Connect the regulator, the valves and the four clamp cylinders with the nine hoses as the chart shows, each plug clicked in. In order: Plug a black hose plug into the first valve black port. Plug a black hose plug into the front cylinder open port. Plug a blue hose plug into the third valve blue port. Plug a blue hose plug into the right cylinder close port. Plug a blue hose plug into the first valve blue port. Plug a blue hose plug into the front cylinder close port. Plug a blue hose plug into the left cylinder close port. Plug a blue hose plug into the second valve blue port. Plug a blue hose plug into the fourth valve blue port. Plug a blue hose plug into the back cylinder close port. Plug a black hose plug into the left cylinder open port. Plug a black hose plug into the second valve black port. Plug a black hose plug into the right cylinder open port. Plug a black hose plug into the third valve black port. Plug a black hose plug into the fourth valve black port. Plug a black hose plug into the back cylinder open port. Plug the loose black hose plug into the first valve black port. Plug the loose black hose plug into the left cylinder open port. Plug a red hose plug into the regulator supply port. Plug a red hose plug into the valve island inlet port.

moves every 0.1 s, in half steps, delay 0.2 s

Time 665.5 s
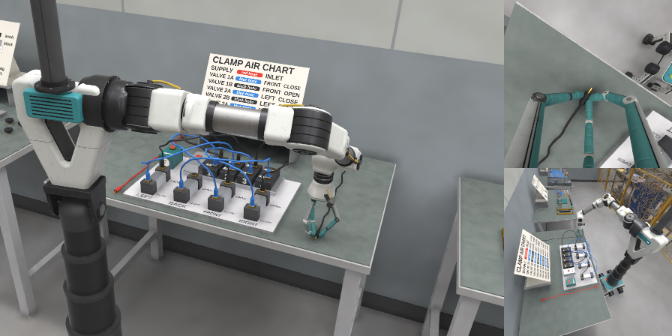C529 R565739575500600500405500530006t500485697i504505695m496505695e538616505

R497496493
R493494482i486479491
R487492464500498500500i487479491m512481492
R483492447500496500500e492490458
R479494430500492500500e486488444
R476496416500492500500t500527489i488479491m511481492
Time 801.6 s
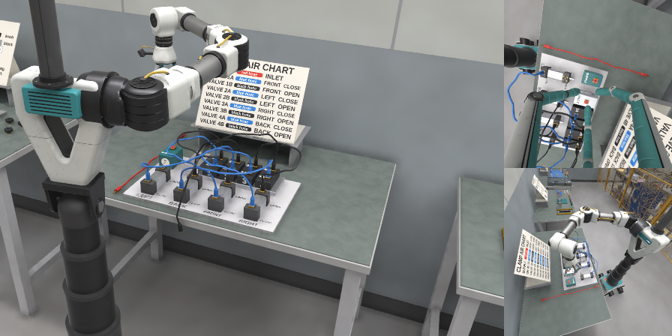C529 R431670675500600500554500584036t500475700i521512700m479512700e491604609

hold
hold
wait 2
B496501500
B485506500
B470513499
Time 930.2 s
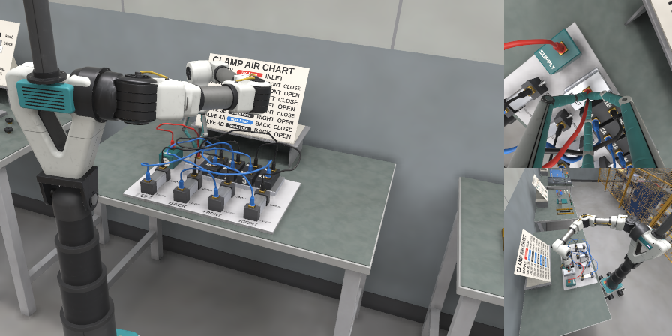C529 R461714672499600500599501510003t500493700i505502699m491505700e508632596

R498488517t500481500i517510501m482511499
R499488527t500485500i514508500m483510500
R502484537i507504500m487508500
R501478546m494504500
R502472547m501499500
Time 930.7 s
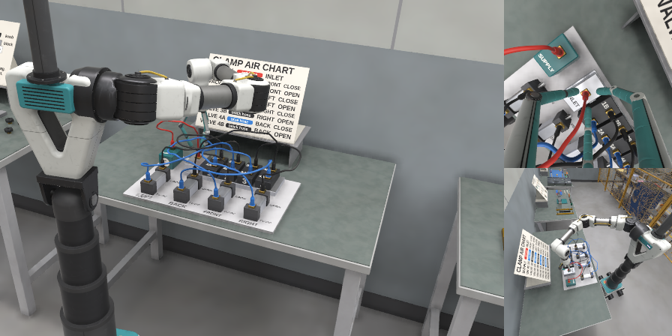C529 R461713675499600500599501510046t500471699i524514700m474515699e506632598

R496466542m504497501
R489458534
R485454523m502499500
R486458514
R489468506
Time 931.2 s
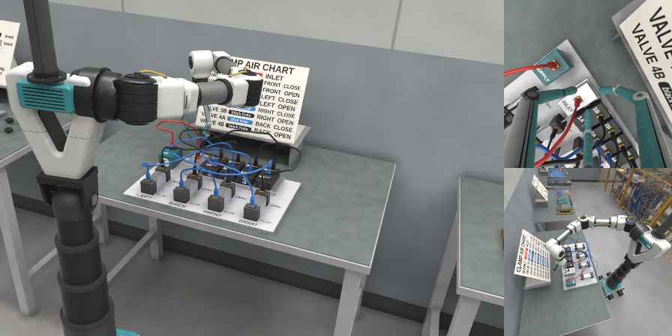C529 R461707684499600500599501510051t500468699i527516699m471516700e501629604

hold
hold
hold
hold
R495478497
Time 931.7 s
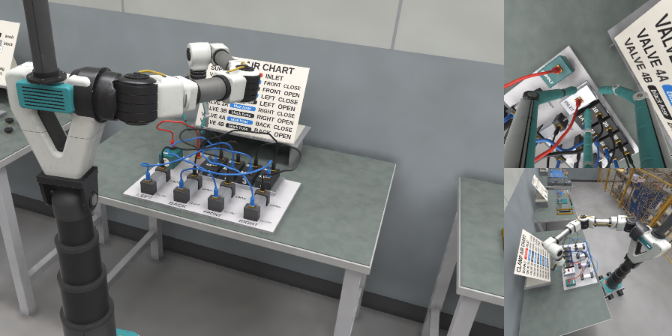C529 R460702686499600500599501510050t500468699i527516699m472516699e499627606

R490456498i501501500
R484422500
R480398504t500499500i501501500m499501500
R475382505
R474378506t500499500i501500500
R470382504
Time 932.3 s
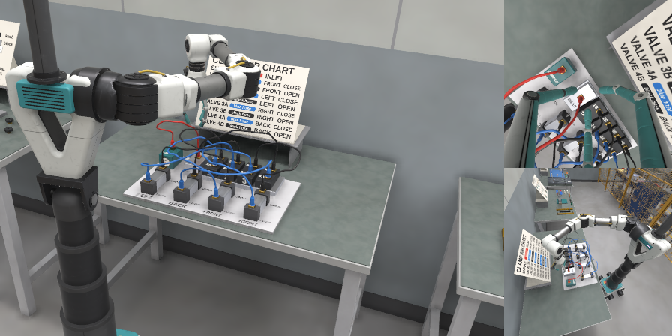C529 R458692686499600500599501510051t500468699i528516699m472516699e499622607

R464390503t500497500i503501500m498501500
R454400501t500492500i507504500m493504500
R445408498t500498500i502502500m498501500
R432414493t500495500i505503500m495503500
R426420491t500497500i503502500
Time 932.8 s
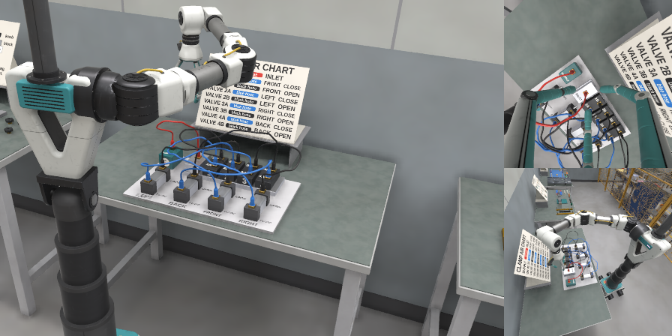C529 R452669687499600500599501510059t500463699i531518699m469518699e495612610

R420424490t500491500i508504500m492504500e460454520
R418428491t500498500i502501500m498501500e457444520
R419432489t500495500i505503500m495503500e457444517
R418438484i502502500m497502500e459448513
R417450474t500492500i507504500m493504500e465460511
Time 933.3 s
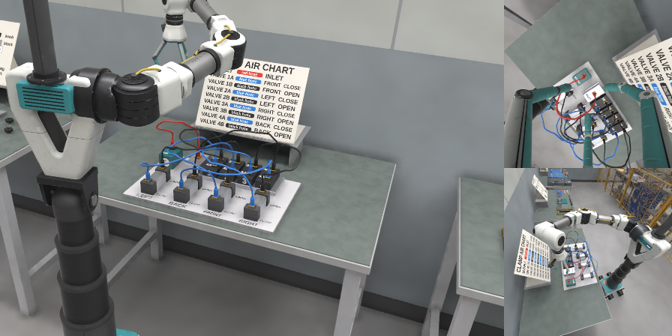C529 R439654686499600500599501510075t500455699i538522699m462522699e487602615

R419460470t500498500i502501500m498501500e469464507
R420466465t500494500i506503500m495503500e472470507
R419472463t500497500i503501500m498501500
R417476461t500492500i507504500m493504500
R420482465t500498500i502501500m498501500
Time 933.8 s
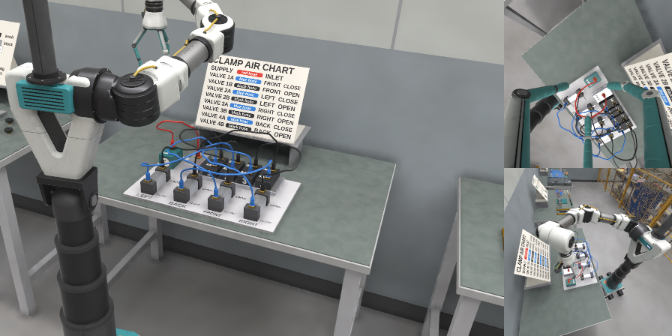C529 R422643682500600500599500510089t500449700i544525700m456525699e479593618

R430486467t500494500i506503500m494503500e472482507
R445490473t500490500i509505500m491505500e480474501
R465494482t500485500i513508500m487508500e490478498
Rt500484500i514509500m485509500
R493498495t500484500i514509500m485509500
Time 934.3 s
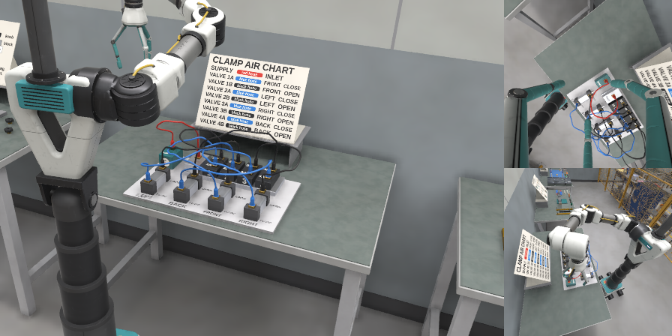C529 R407640675500600500599500510110t500438700i553530700m447530700e472589619

Rt500484500i514508500m485508500
Rt500484500i514508500m486508500
Rt500488500i511506500m489506500
hold
Ri502501500
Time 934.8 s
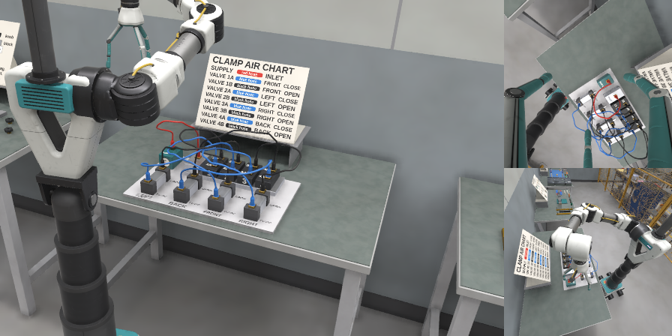C529 R405639674500600500599500510161t500413700i575543700m424544700e472587619

hold
hold
hold
hold
hold
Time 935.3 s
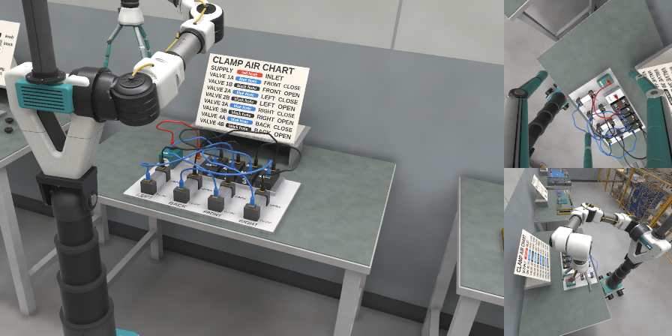C529 R405639674499600500599501510175t500404700i583548700m416548700e472587619

hold
hold
hold
hold
hold
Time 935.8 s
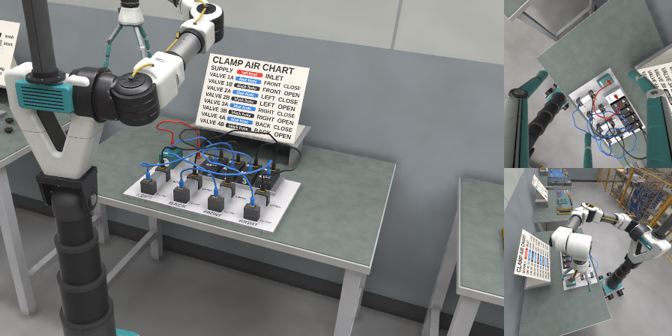C529 R405639674499600500599501510175t500404700i583548700m416548700e472587619

done
